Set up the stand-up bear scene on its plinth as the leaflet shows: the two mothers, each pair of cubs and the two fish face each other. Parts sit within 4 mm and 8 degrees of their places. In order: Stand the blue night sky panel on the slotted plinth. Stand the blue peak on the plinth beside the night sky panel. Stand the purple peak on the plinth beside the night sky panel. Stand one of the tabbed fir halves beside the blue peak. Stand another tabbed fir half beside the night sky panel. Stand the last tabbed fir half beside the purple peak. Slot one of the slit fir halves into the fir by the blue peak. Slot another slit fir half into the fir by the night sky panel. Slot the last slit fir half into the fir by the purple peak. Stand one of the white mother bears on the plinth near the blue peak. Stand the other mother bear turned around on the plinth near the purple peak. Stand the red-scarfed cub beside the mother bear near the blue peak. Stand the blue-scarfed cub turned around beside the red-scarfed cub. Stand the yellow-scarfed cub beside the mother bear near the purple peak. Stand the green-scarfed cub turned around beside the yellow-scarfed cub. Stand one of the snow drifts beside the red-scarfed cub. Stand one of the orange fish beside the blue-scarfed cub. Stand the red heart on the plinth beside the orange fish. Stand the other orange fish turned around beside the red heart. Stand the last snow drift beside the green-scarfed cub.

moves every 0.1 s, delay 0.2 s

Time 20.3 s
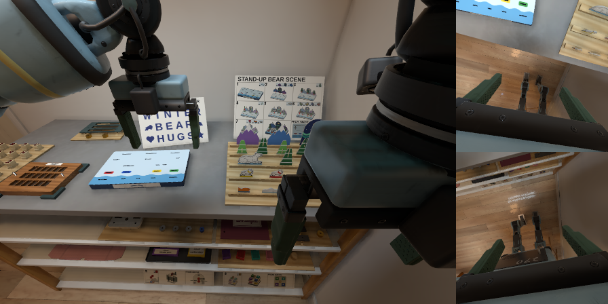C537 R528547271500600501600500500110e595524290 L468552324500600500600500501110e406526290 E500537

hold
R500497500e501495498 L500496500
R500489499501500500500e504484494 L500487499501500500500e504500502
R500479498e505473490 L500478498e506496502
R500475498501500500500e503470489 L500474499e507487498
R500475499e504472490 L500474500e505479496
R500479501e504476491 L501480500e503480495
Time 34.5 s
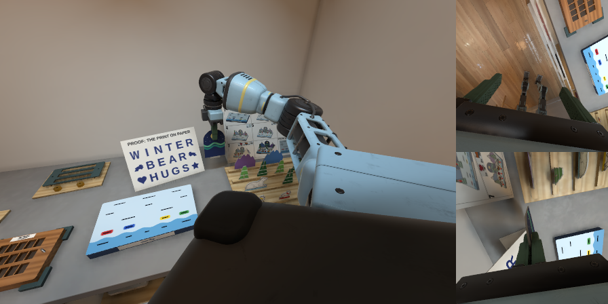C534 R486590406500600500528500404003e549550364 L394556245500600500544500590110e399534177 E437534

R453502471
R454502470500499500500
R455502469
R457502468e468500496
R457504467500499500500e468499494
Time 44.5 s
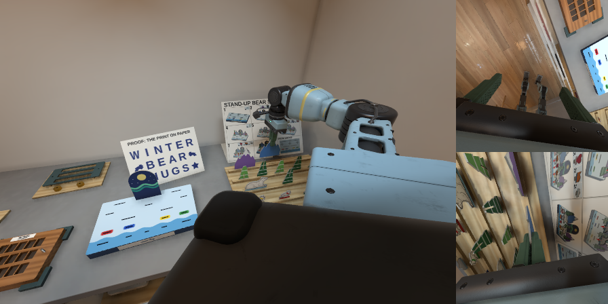C534 R547603418500600500475500597003e584548350 L394555245500600500544500590110e399534177 E437534

R450485498
R449486496
R449486495
R449486494500499500500
R450488492
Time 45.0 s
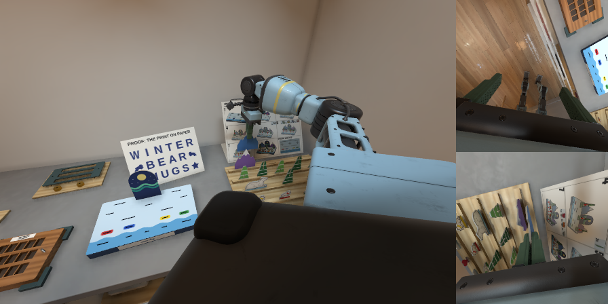C534 R520595417500600499474501597003e569549358 L394555245500600500544500590110e400534177 E437534

R450489490
R450489488500499500500e464497508
R450489487e463495506
R451489485501499500500
R451491484
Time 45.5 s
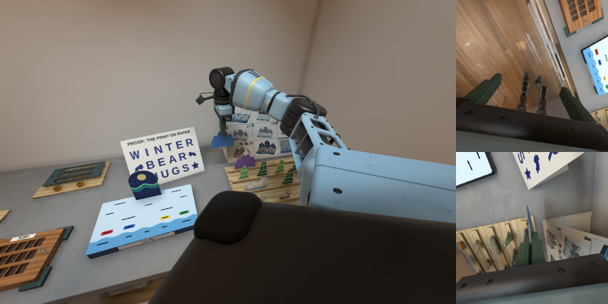C534 R492588412501600499473501596003e549549364 L394555245500600500544500590110e400534177 E437534

R451491482
R452491481500499500500
R453492478
R454493477
R454493476e463493492
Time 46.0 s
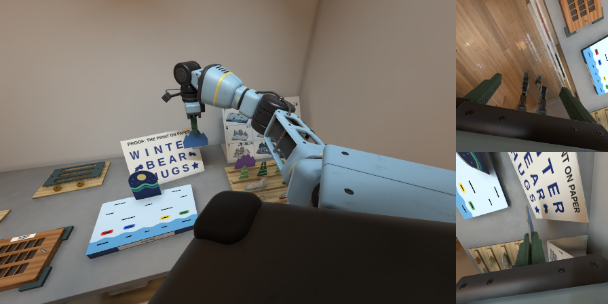C534 R465583402501600500472500596003e528548364 L394555245500600500544500590110e400534177 E437534

R455494474500499500500e464493490
R455495472e463494488
R456497471e464496486
R457497470500499501500e465495485
R458498468
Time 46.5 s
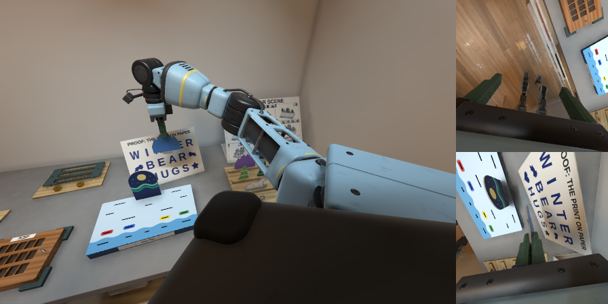C534 R440579388501600500471500596003e508545359 L393556245500600500544500590110e399534177 E437534

R459500467
R460502466
R461505465500499500500
R463509465
R468519468
